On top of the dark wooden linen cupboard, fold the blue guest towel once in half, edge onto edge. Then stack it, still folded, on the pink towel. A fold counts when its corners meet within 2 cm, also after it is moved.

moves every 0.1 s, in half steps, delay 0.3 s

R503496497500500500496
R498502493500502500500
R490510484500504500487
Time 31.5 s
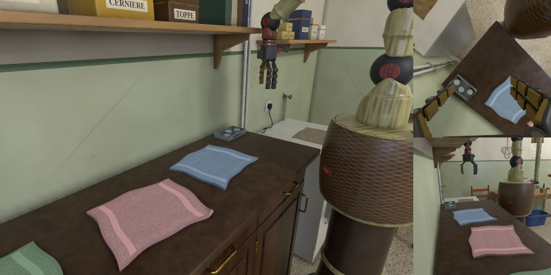C521 R570553545500600499509499400132e634423489

R478524470502506501500
R465538457502510501478
R456550444503512500500
R446556436503514500481
R440560431502516501500
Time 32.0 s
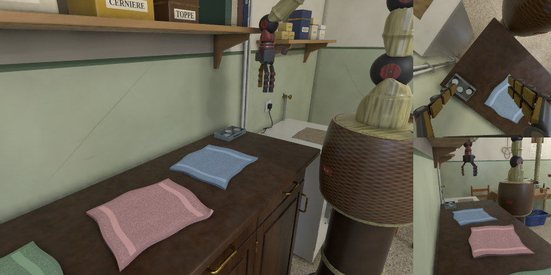C521 R565558540500600500504500400116e631425489

R438560430500518503480
R437558431500516503500
R437558431502516501480
R434556432502516501500
R430552434502516501481
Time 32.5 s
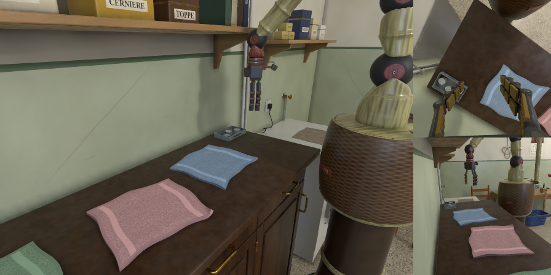C521 R548575522502600502489502401083e616431488

R426550435500516503500
R423548436500516503488
R421544439500516503500
R417540441502516501496
R413536443502514501500
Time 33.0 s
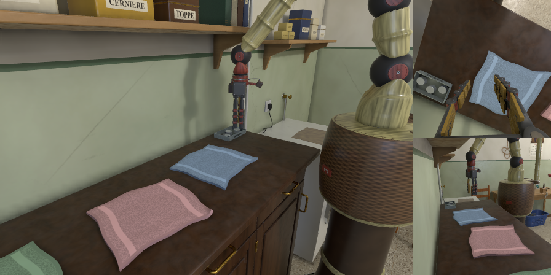C521 R530589506503600504475504403057e599441485

R412532444502514501496
R409528447500514503500
R406524450500516503496
R402522452500514503500
R402520452500514503496
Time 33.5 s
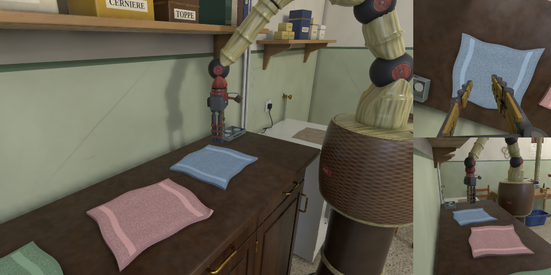C521 R509598493504600505464506407050e581454479

R401518454502514501500
R403516455502514501497
R407516459502512501500
R416512463500510503500
R436508471500508503500
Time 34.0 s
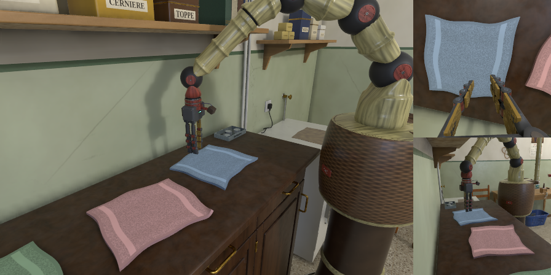C521 R484604481505600506452508412040e566471472

R455504482500506503500
R476500491500504503500
hold
hold
hold
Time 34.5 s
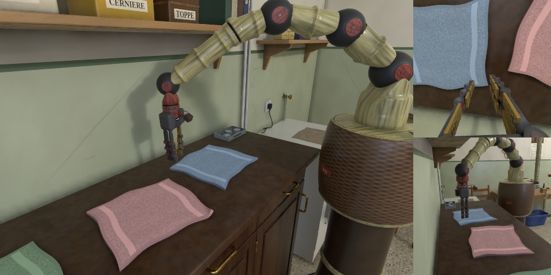C521 R469607474505600507446509416040e558484468

hold
hold
hold
hold
R504494501
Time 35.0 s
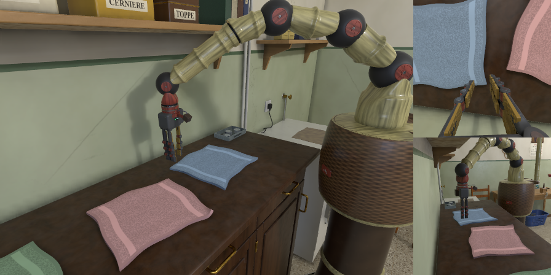C521 R468607474504600507446508416040e558484468

hold
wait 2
R503500503
R506510505
R509524508
R509538505
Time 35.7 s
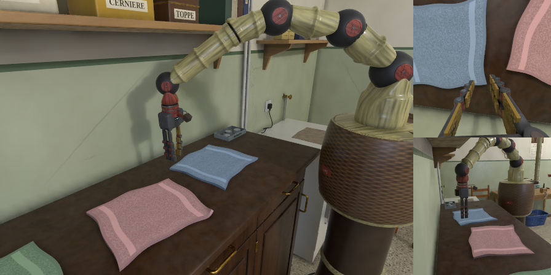C521 R469607474504600507446508416040e558484468

R505544504
R502540501
R503532503
R504520501
R504512501
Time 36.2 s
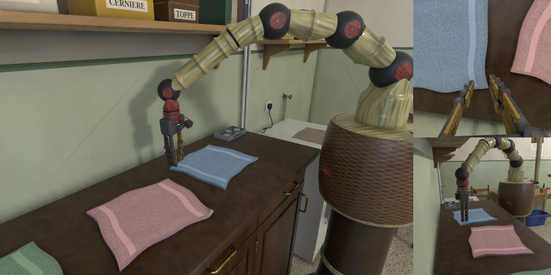C521 R469616475505600507446508416040e556489469

R504506501
R503504500
R504504501
R503504500
R504504501
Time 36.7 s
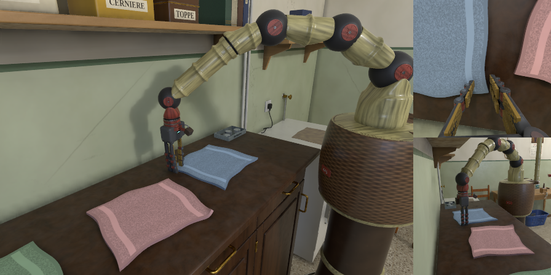C521 R470620475504600507446508416040e555492469

R503504503500500500496
hold
R505504504501500498492
R506504505
R508504506503500500493
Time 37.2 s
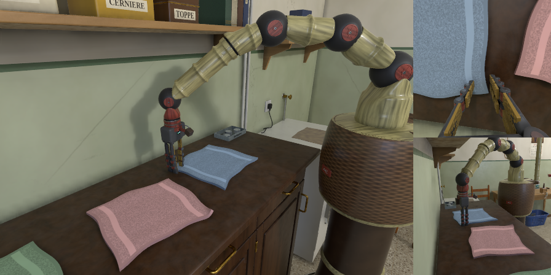C521 R469621475504600506446508416040e555492469

hold
R508502506503500500496
hold
R508502506503500497495
hold
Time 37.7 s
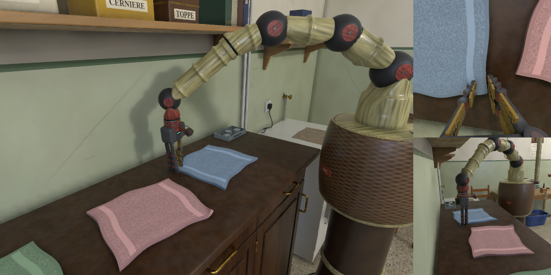C521 R470621476505600508446509416027e555492469

R506502505504500498495
R506502505
R508502506504500498494
R508504506
R508504506503500497494
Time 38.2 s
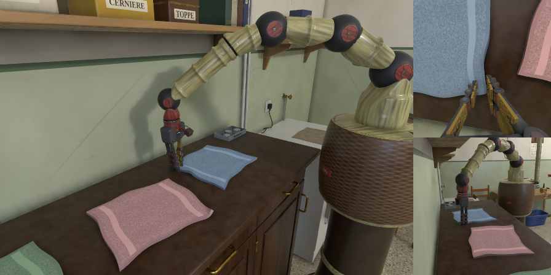C521 R470621477506599510446512417021e555493469

R506504505503500497500
R507504503505500497493
R507504503505500497500
R509506505505500497500
R508506506505500497500
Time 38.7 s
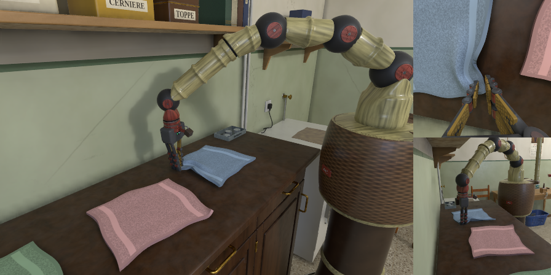C521 R471621477508599512446514417015e554494468

R508504506505500497493
R508504506503500497493
R507504503501500498495
hold
hold
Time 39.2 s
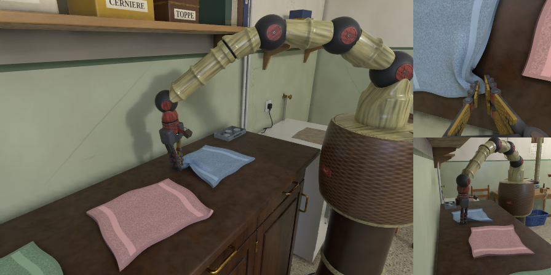C521 R471621478510598517447520418009e553495467

R504506501
R504496501495498503500
R504484501489498507490
R505470504480498512500
R508456506475498516500
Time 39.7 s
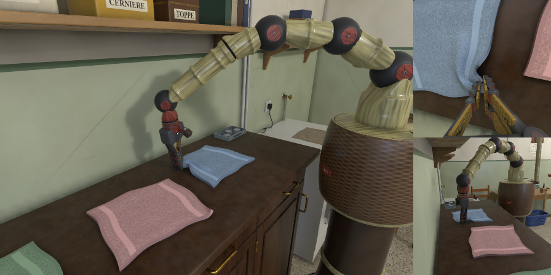C521 R471620478511598517447520418006e554495467

R511452509471500517500
R512458510471500517500
R510466510471500517500
R507472508473500517500
R506478505477500515500
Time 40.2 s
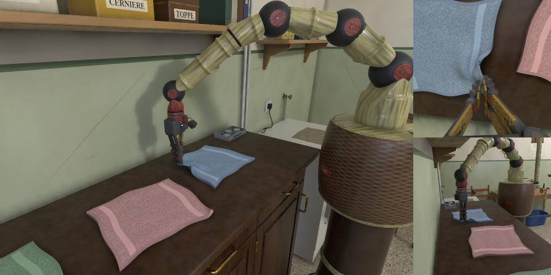C521 R473612479498600496447495415004e560481475

R506484505484500510500
R504488501491500505500
hold
R504498498
hold
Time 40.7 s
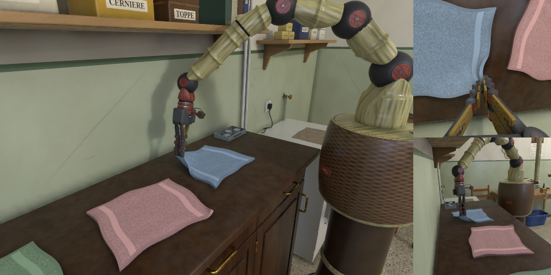C521 R473608481487597480448476418004e565475482

hold
hold
hold
R504494498
hold
hold
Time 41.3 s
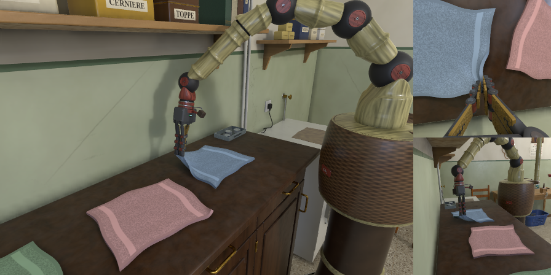C521 R474608481487597479448476418004e565475482

hold
hold
R507496503495500503500
R514496508491500508500
R522496520483500515500
R526494529478500518500
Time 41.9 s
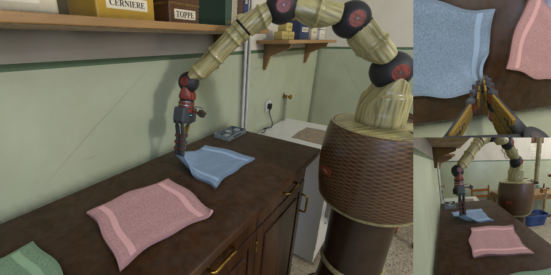C521 R474607481486596478449474418004e566474483

R532496536472502521500
R532498536471502523500
R534500538470502522500
R531502535471500520500
R528502533471500520500
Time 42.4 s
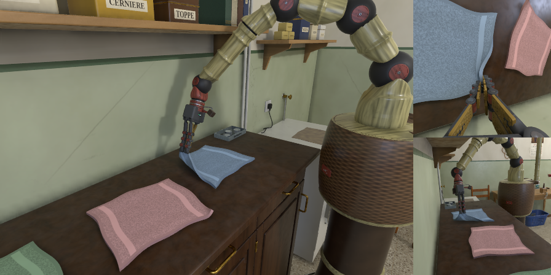C521 R480607488472588461453452426004e572472493

R529502528469500519500
R532502531469500519500
R534502538471500520500
R538502551477500515500
R547504563484498510500
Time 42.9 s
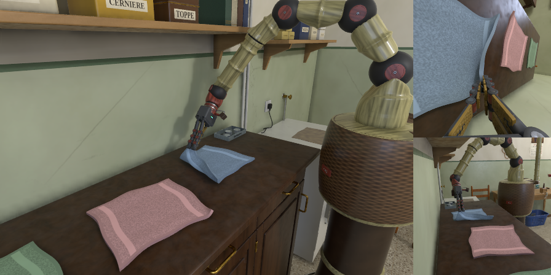C521 R488608498457567439464426443004e577480507

R546502573
R544504576
R537508579500500500500
R531514579497500500500
R527524575493500505500
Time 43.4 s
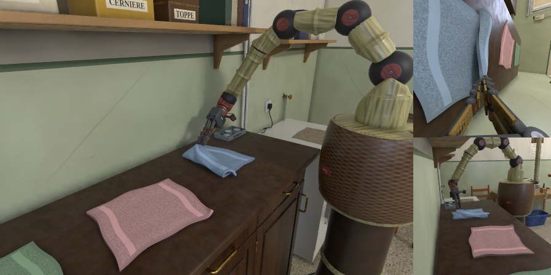C521 R498610515454558433470418451004e583487522

R523532567489500507500
R518530548489502507500
R513520531492502507500
R508508512
hold
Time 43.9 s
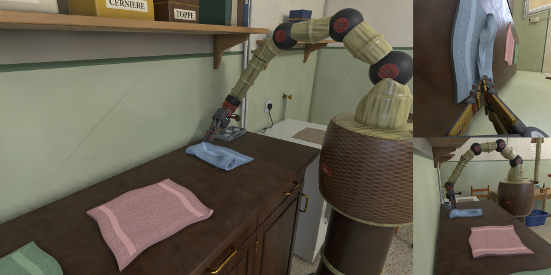C521 R503617532452551429473414457004e586500535

hold
hold
hold
hold
R501496498
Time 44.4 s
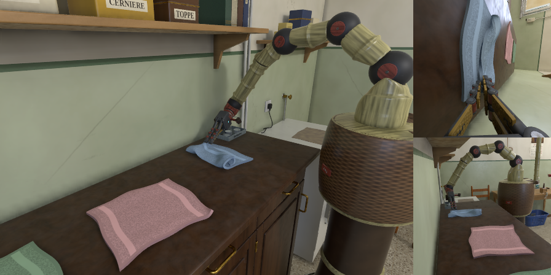C521 R503618533451550429474413458004e587502536

hold
hold
hold
R503482493503502497500
R509466489508506493500
R522448492512514492500
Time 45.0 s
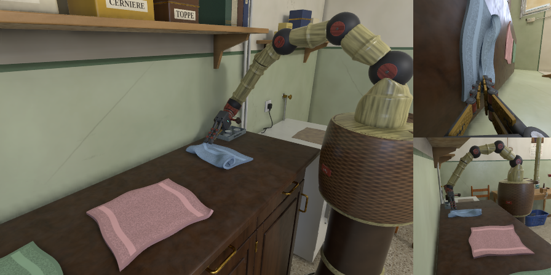C521 R503618533451550429473413458004e587502536

R537446502512518492500
R541462525508520493500
R533488545503518497500
R505522545495512503500
R477542535490504510500
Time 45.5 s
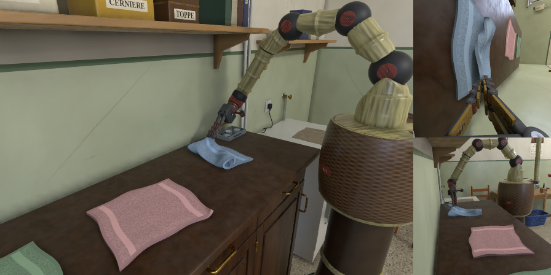C521 R509608534446558440463419455004e593485531

R471546520488502511500
R482534509490502510500
R498514499
hold
hold
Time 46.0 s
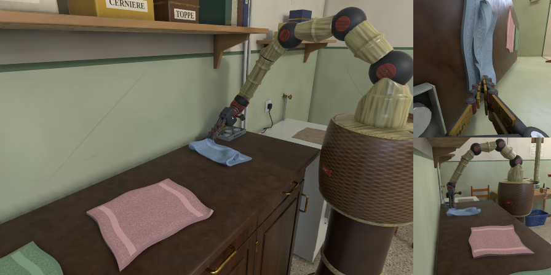C521 R505617543440550438466414463004e592498538

hold
hold
hold
hold
hold
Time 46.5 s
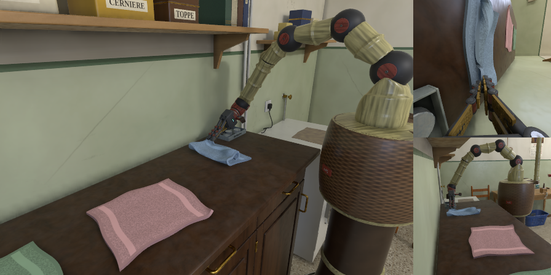C521 R506618542439550438466413464004e592500539

R500488500502500501524
R498480506
R506478515
R521482522
R543470530501502498500
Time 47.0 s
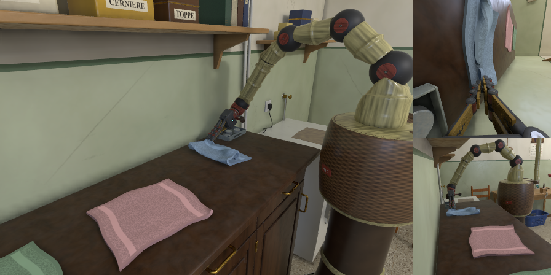C521 R505616543439550438467413463008e592499539

R556456532501504496500
R556452514498512486500
R543464485496520476500
R529474467495524471500
R523482462497526469500
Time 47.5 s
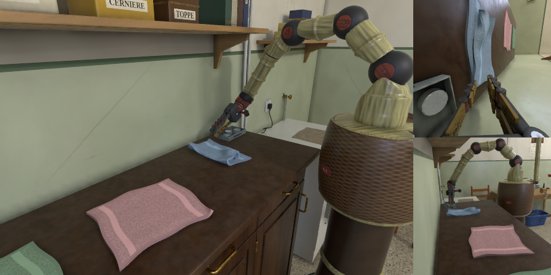C521 R516608549439553441459415466028e599490540

R522484464499526469500
R522482464499526469500
R524482460500526472500
R525482456501528473500
R525482456504530473500
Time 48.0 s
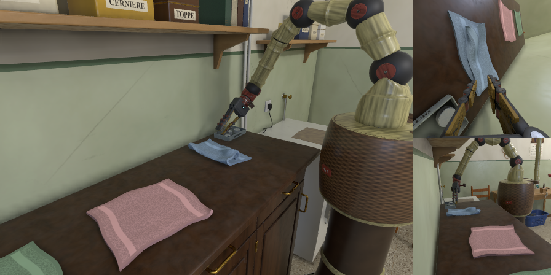C521 R521604541443568455432430480028e602472529

R524480458504530473500
R523482459506530474500
R520484459509530476500
R520488457510532478500
R519490454511532480500
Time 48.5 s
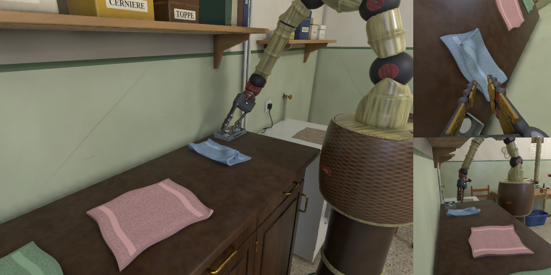C521 R527601530450582472415448498028e605456515

R519490451512532482500
R517492450514532483500
R517496444516534487500
R515500440518534491500
R516500436519534495500
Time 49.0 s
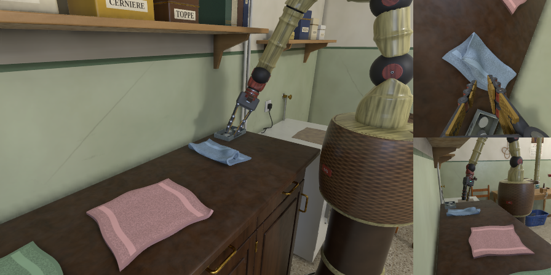C521 R531599520459591493410460517028e605446498

R520500434521534496500
R521500432523532500500
R521502432526530503500
R519506435527526509500
R516510439526526516500
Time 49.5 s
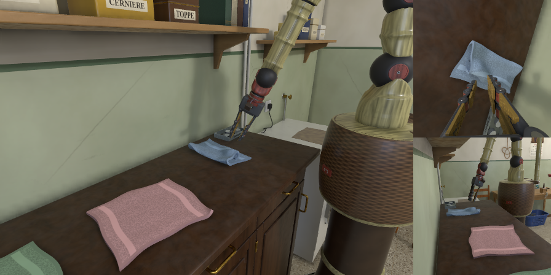C521 R535600505465591521416460536028e609445479

R513514449525524520500
R511516458524522522500
R508520471522520523500
R506522477523520526500
R507522485521518528500
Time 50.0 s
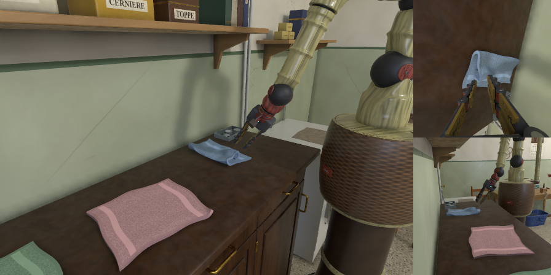C521 R539603491462578549432441542028e613455462

R506522489520516532500
R504524495519514533500e461570456
R502526501518512532500e444570455
R499522504516510531500
R499520507513508531500
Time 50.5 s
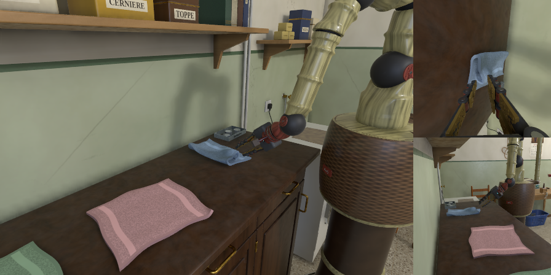C521 R540609486454556569456418538028e607472451

R502512507510506526500e469556478
R503508505506504518500e467536481
R500502503
hold
hold
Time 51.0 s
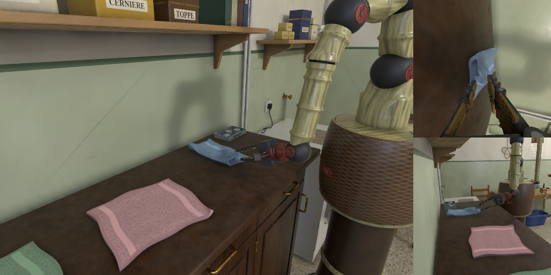C521 R539614487448537577479407531028e598486443

hold
hold
hold
hold
R501500506
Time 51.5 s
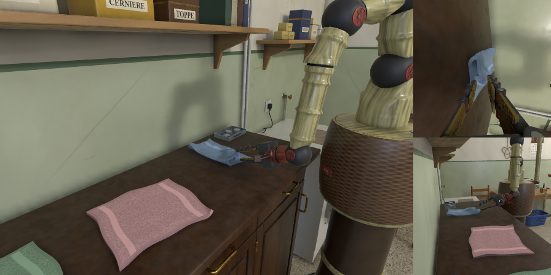C521 R539614487448537577480407530028e597487443

hold
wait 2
R498496509497498495500
R494494513493496487503
R491492521489494478500
R490494525486492473505
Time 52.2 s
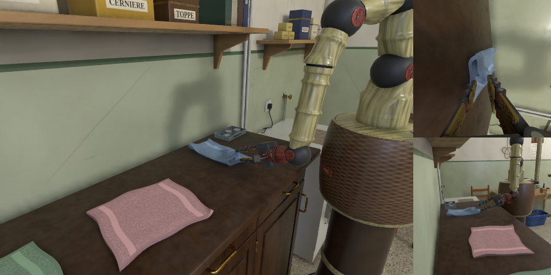C521 R539615488448537577479407530028e597487444

R487494528483490471500
R489494527483490471505
R490492522484492475500
R492494517489496481500
R495494509493498489500
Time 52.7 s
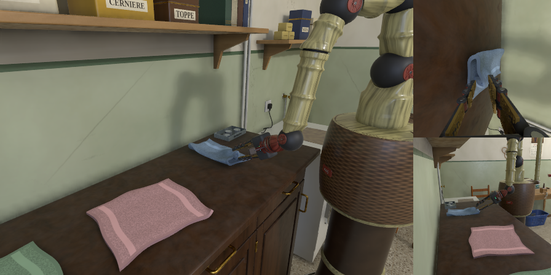C521 R535614494454558567456419539035e598474454

R502498504
hold
hold
hold
hold
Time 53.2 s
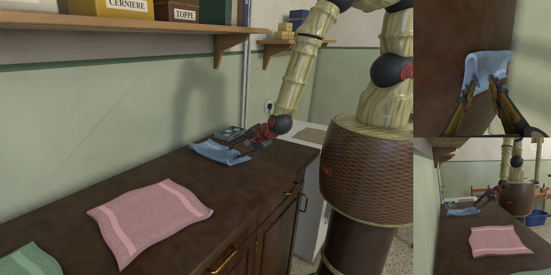C521 R534614495458565563448426542035e598470458

R498498506501498498500
R494500511504494495500
R490500515505494494500
R490500515504494495500
R490496515
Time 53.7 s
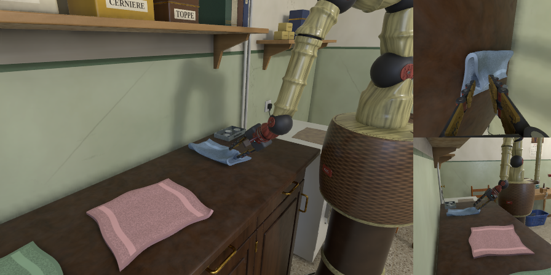C521 R533614496458565563446426540035e597470458

R492496517
R493494515503500503500
R494496513507500503500
R497496507
R497496503503500503500
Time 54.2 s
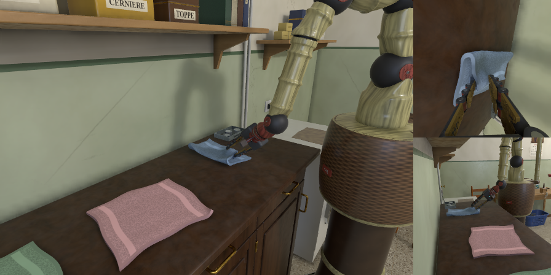C521 R530614500457564563444426537035e596471460

R502496501
hold
hold
hold
hold
